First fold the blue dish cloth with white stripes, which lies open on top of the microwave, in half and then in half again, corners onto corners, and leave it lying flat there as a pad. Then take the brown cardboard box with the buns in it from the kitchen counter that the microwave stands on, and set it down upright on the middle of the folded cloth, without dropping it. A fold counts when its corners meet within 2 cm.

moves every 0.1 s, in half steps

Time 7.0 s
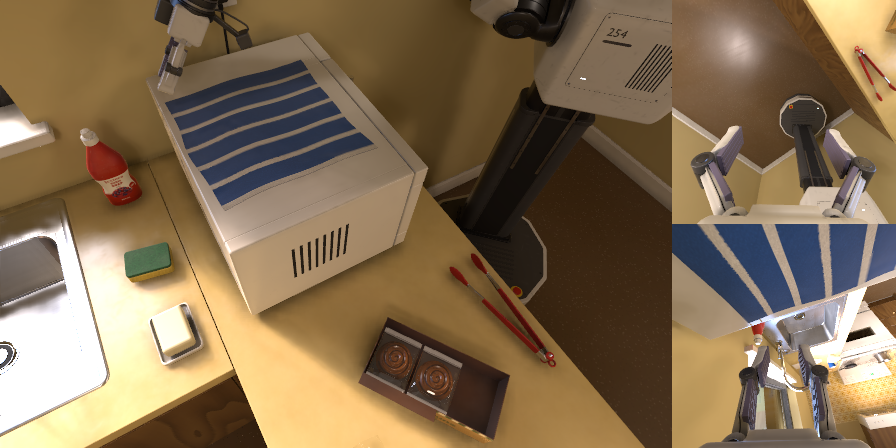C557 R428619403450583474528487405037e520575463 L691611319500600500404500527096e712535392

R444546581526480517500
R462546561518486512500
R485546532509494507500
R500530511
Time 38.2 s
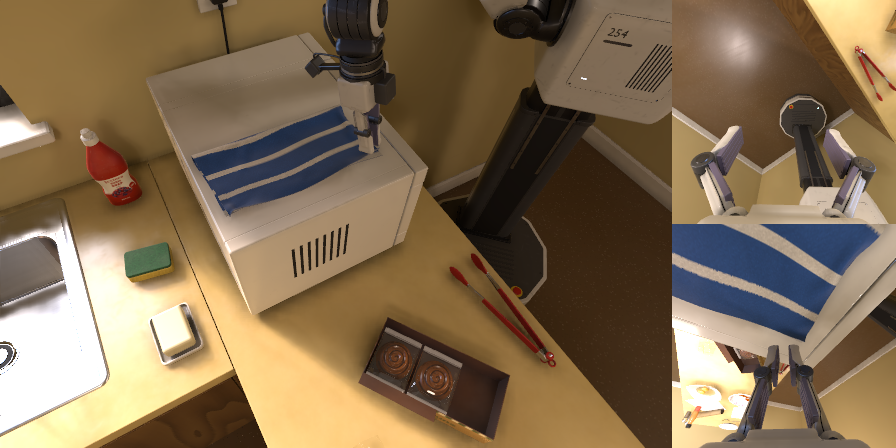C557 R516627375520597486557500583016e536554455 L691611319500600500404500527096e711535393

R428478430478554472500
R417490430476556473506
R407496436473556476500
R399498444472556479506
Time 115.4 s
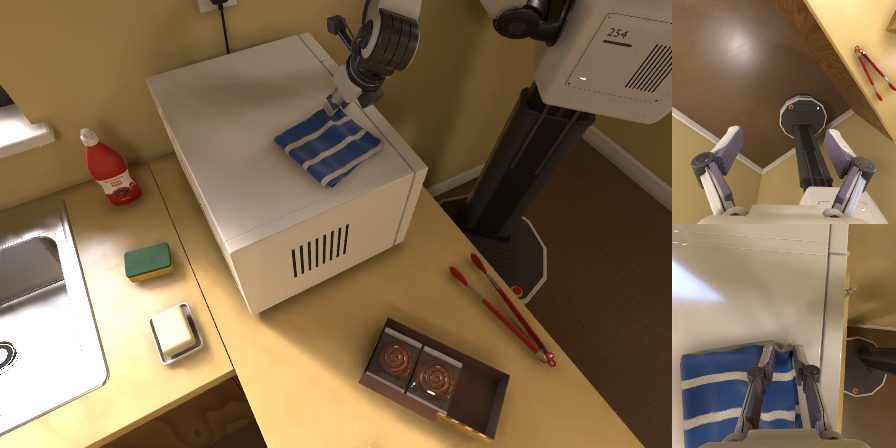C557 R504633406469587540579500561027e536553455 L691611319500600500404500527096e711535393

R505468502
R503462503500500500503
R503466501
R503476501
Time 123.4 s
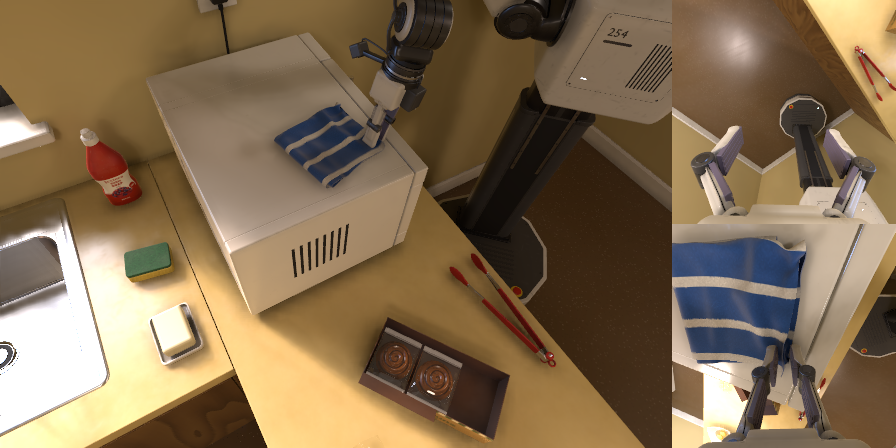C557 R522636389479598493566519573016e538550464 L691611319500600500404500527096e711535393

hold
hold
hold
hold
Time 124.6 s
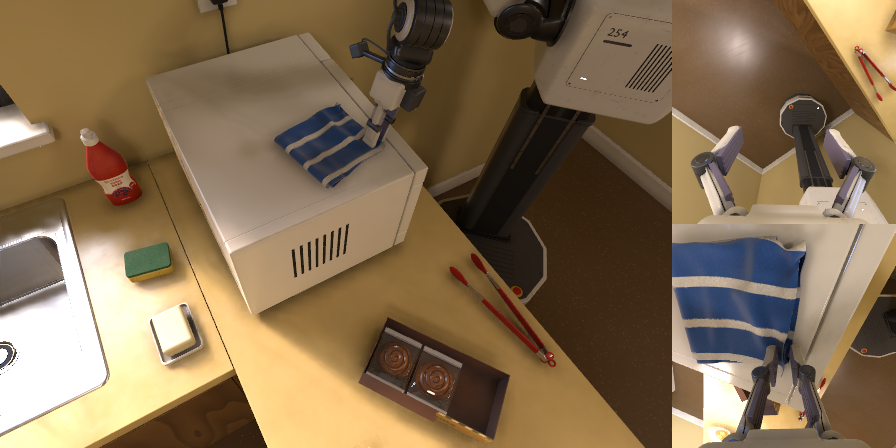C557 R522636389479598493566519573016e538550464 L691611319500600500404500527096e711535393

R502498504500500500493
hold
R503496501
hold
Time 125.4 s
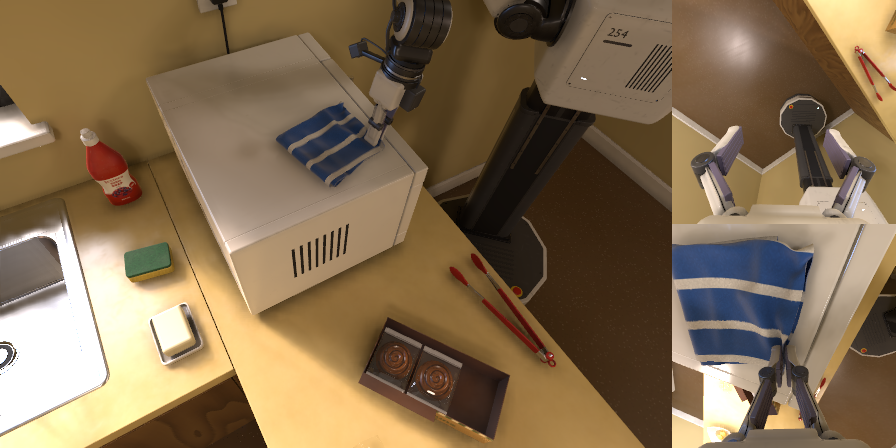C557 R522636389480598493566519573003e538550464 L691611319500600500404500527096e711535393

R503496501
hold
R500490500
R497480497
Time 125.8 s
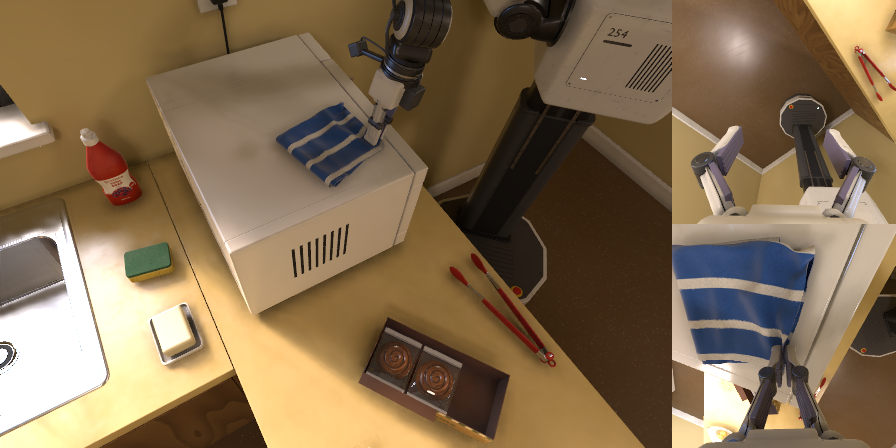C557 R521635388480598493566519573003e539549464 L691611319500600500404500527096e711535393

R494474496
R494474496
R497480497
hold
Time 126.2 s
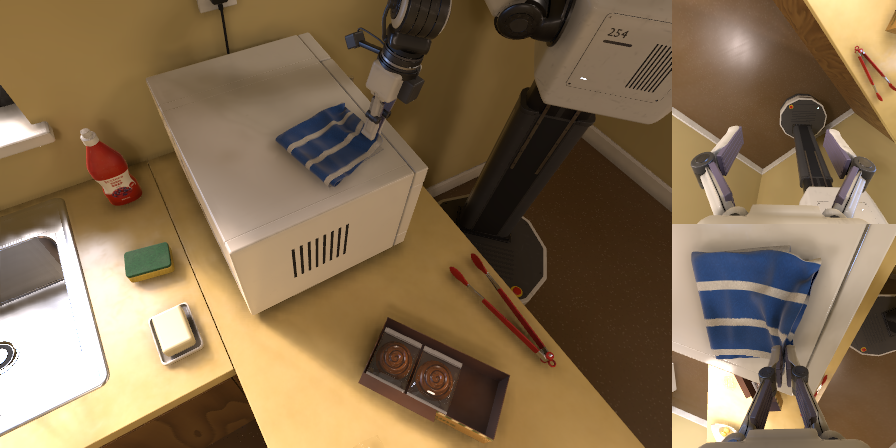C557 R520630387480598493566519573003e540548464 L691611319500600500404500527096e711535393

hold
hold
hold
R483490496505504496500
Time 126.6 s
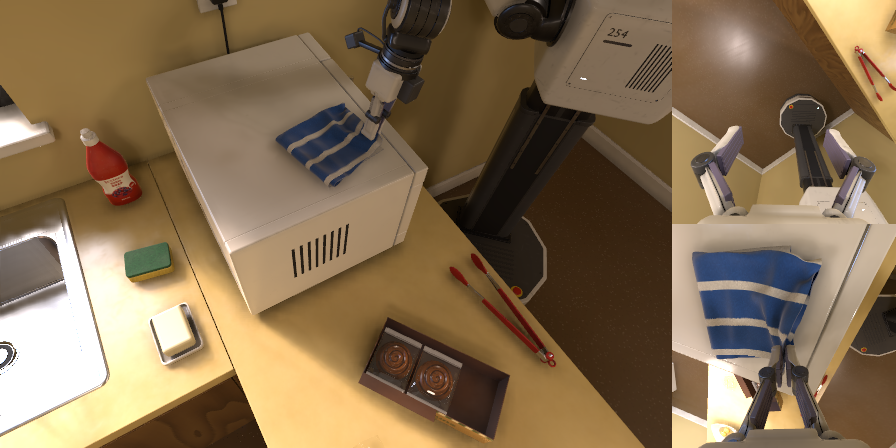C557 R520630387480598493566518573003e540548464 L691611319500600500404500527096e711535393

R461482490511508491500
R448478484514512486500
R442478480514512486500
R440482479511514489500
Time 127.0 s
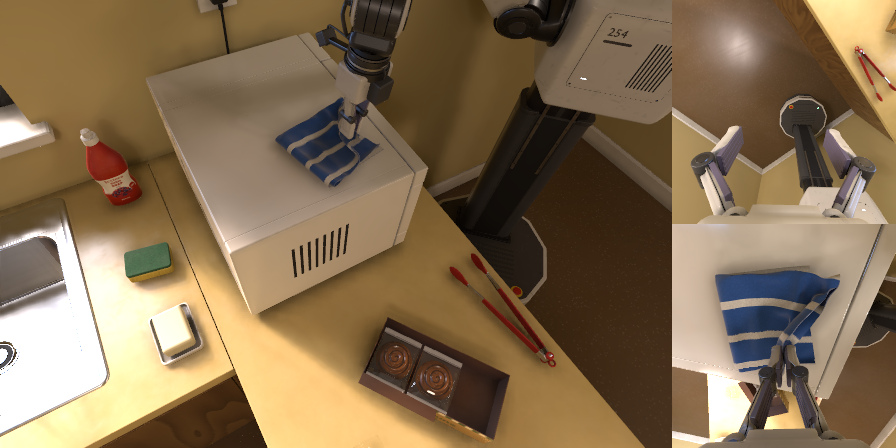C557 R508626383490599504573505568003e540550455 L691611319500600500404500527096e711535393

R440484479509516494500
R440486479506516498500
R441488477503514501500
R442492470498512505500
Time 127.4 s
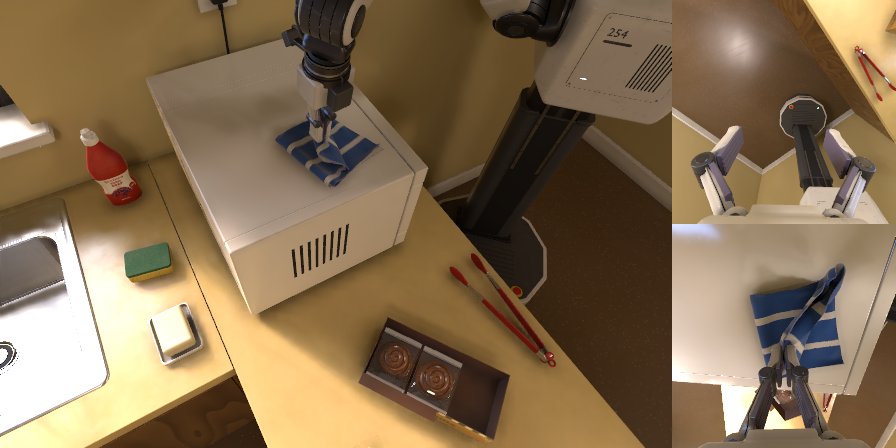C557 R495624378494599508580500560003e538555442 L691611319500600500404500527096e711535393

R444496462494508511500
R448498457491504515500
R451500455490504517500
R459500458488502518500
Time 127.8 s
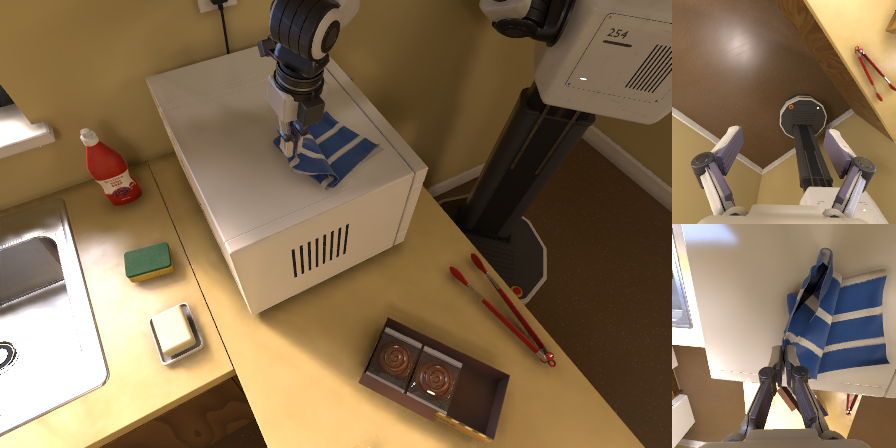C557 R484624368485599503582511557003e538561432 L691611319500600500404500527096e711535393

R471500466489500515500
R484498483
R496496495
hold
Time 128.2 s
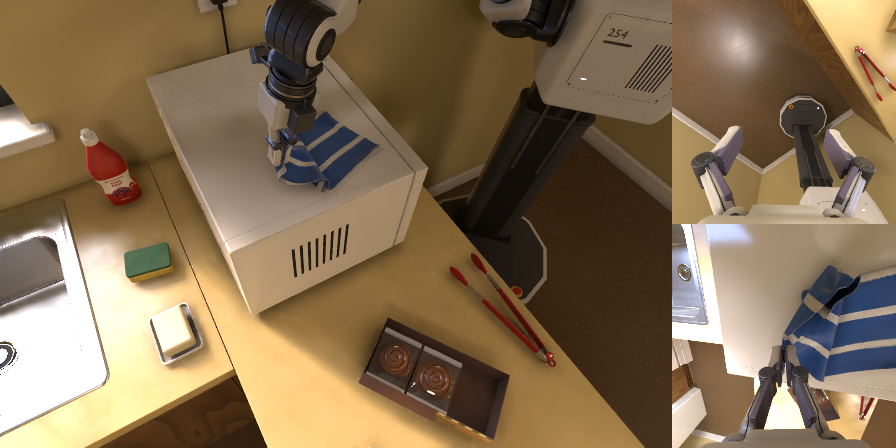C557 R480624365480598499581517556003e538564429 L691611319500600500404500527096e711535393

hold
hold
hold
hold
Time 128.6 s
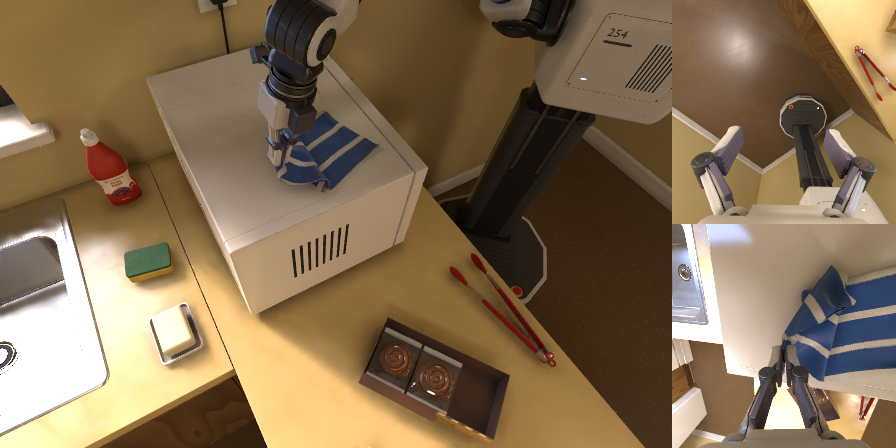C557 R480624365480598499581517556003e538564429 L691611319500600500404500527096e711535393

hold
hold
hold
R496500484496498506500
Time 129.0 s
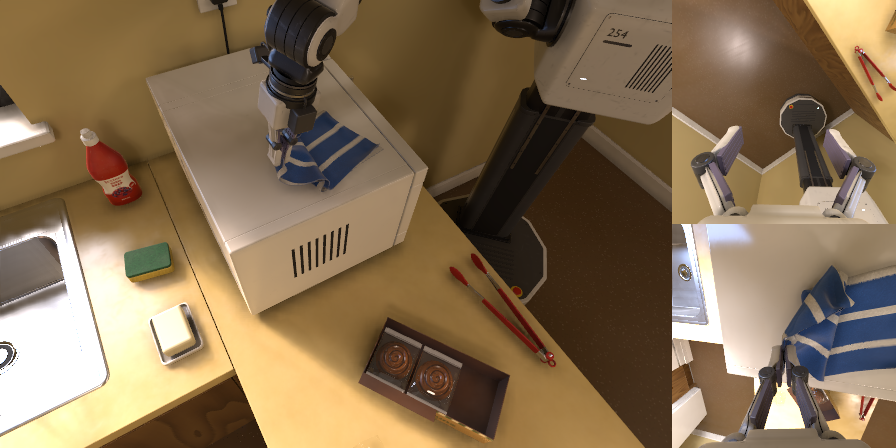C557 R480624365480598499581517556003e539563429 L691611319500600500404500527096e711535393

R488504466492496512500
R483506453489494515500
R484506450489494515500
R486506456489494515500
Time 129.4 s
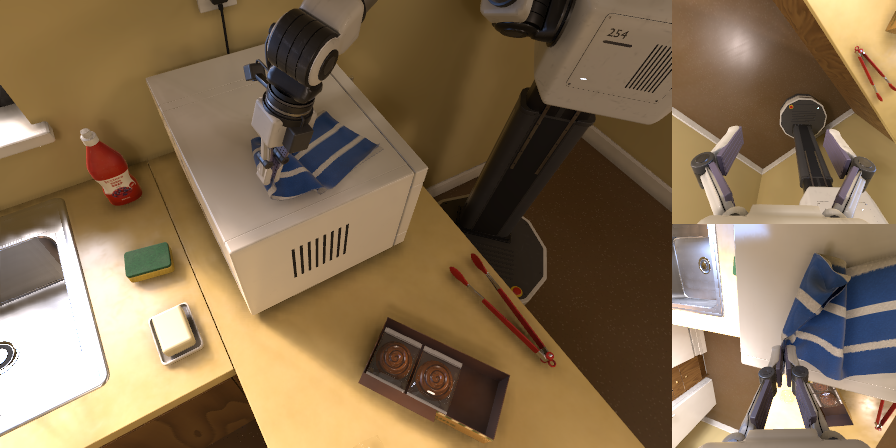C557 R476626355471595492576528558003e540567423 L691611319500600500404500527096e711535393

R492506464488494513500
R496502480
R500498496497498503500
R503496501
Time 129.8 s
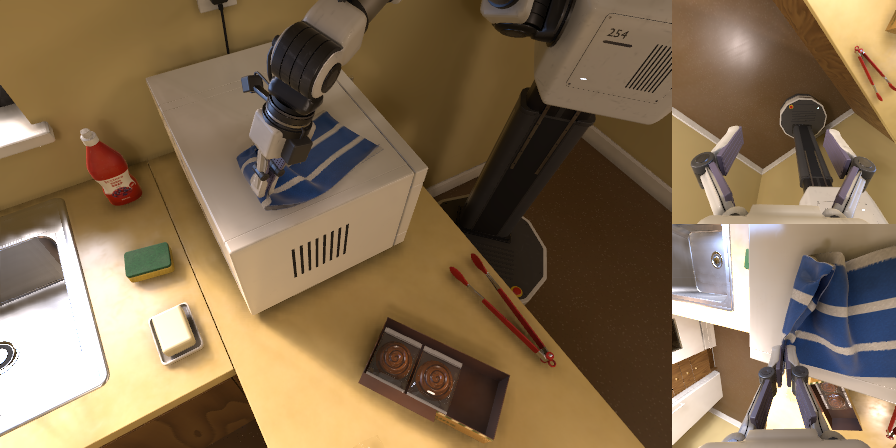C557 R475627351467594487574534559003e540568421 L691611319500600500404500527096e711535393

hold
hold
R519492516501498497500
R535486529506496493500
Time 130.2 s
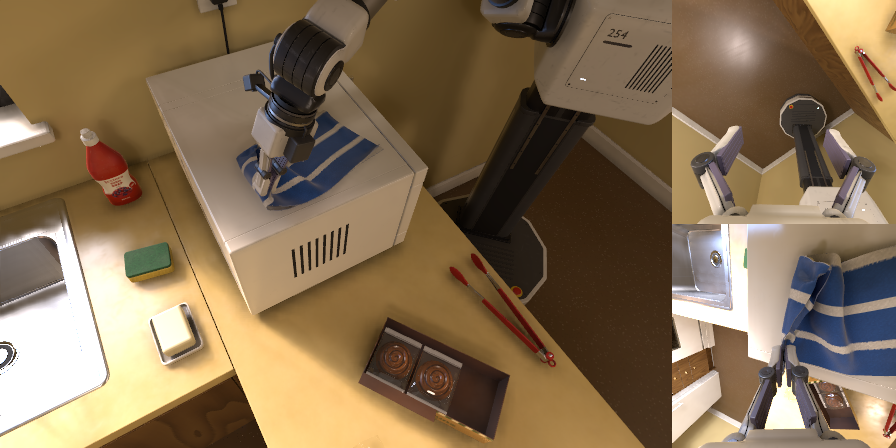C557 R477627352468594488573533560003e541567422 L691611318500600501404500527096e711535393

R548480539509494490500
R554480543510496487500
R556486542508496488500
R555492540509496490500
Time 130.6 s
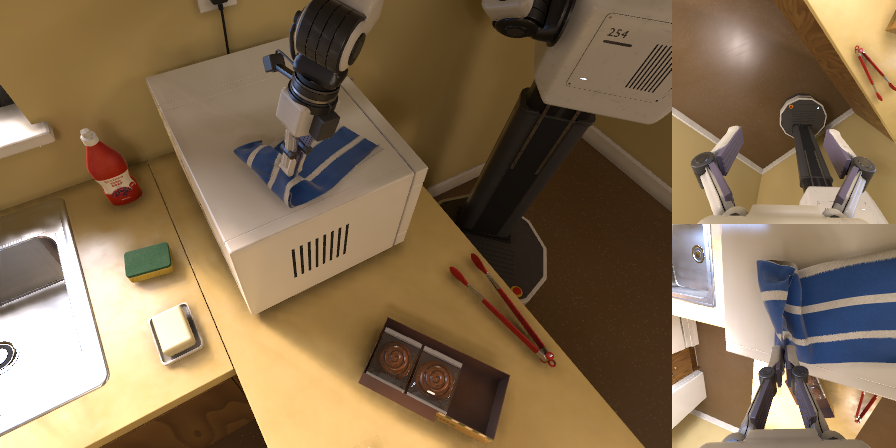C557 R486624359474596492573525563003e542559430 L691611319500600500404500527096e711535393

R555496540508496493500
R556498542508496493500
R556502542506496493500
R556504542507496495500
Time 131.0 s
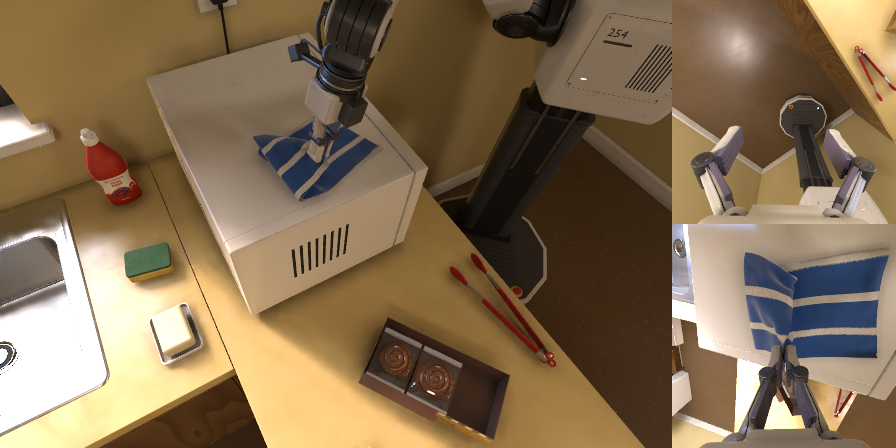C557 R498624368479598496572519567003e543553439 L691611319500600501404500527096e711535393

R554508543507496497500
R553510541507498497500
R547508535506498498500
R535506529506498498500
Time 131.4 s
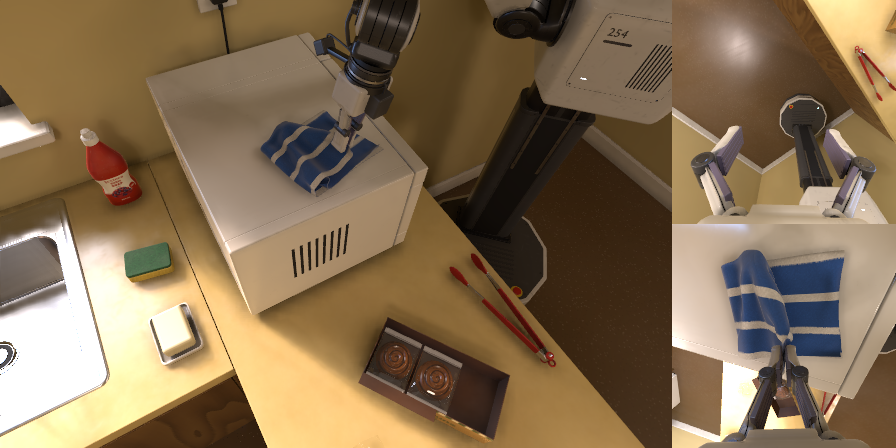C557 R507626375480598499570515569003e544549447 L691611319500600500404500527096e711535393

R523504519
R510500509502500499500
hold
R503498501
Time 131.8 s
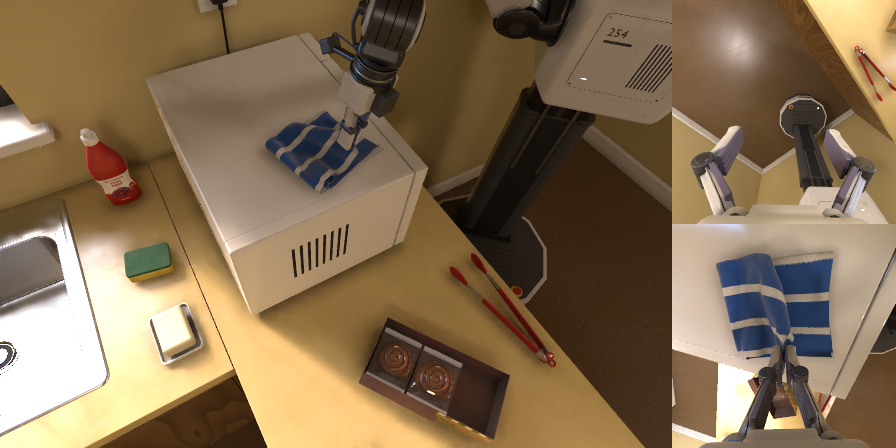C557 R509626377480598500570514570003e544548448 L691611319500600500404500527096e711535393

hold
R503498501
R493494492500502500500
R480492482
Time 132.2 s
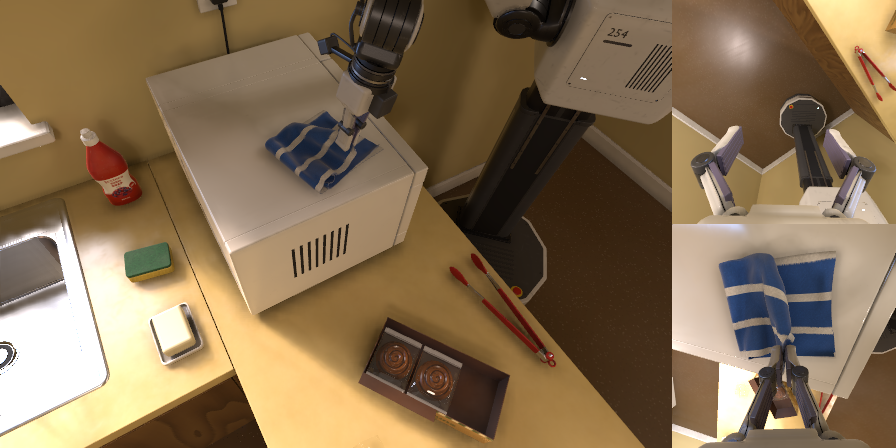C557 R507626375480598500571514569003e544548447 L691611319500600500404500527096e711535393

R472492475500504500500
R470494473501506502500
R470494473502506504500
R470496475502506504500
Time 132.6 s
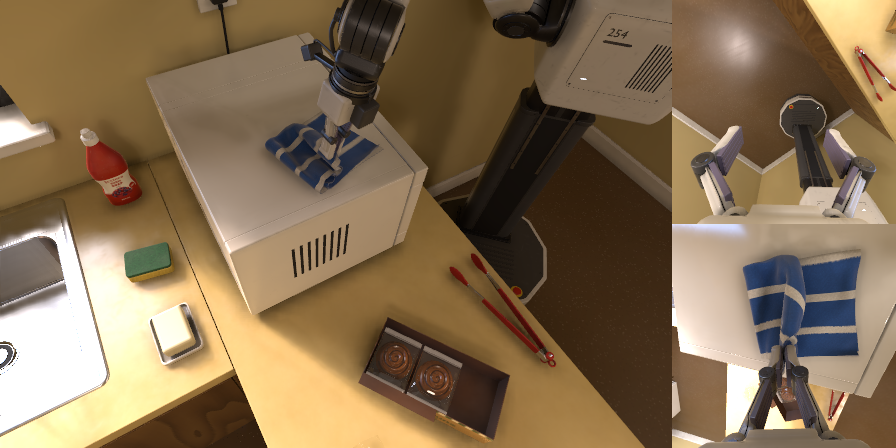C557 R501625370480598502573513567003e544551439 L691611319500600500404500527096e711535393

R476498478502504504500
R480500482502504504500
R490498491502502504500
hold
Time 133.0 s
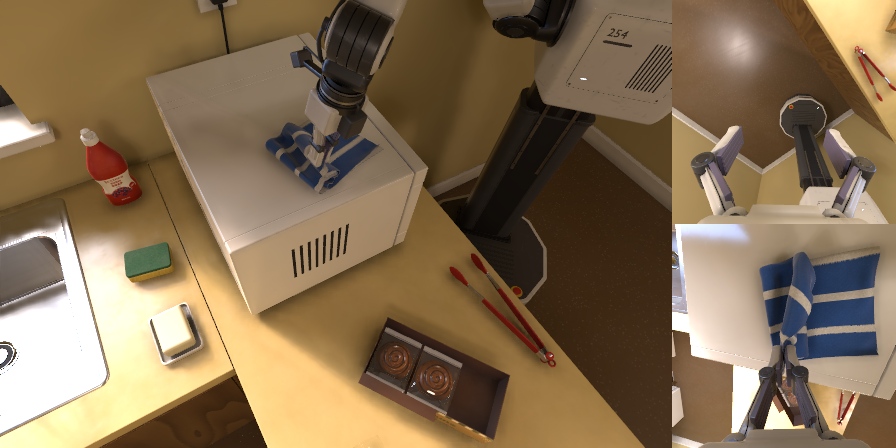C557 R497626366478597504575514565003e544555433 L691611319500600500404500527096e711535393

R503496503
hold
R500498500
R487498490502502506500
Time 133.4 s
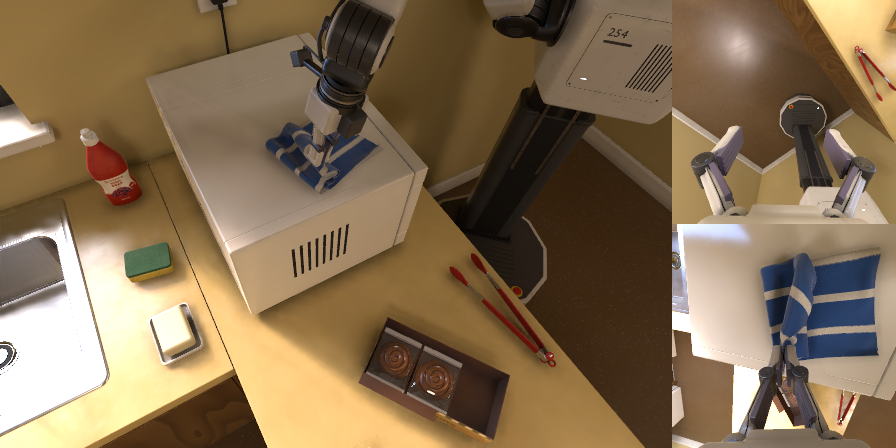C557 R496625366478597504575514565003e545555432 L691611319500600500404500527096e711535393

R473496481505502511500
R466496475508502514500
R465498473509502516500
R468500474509502518500
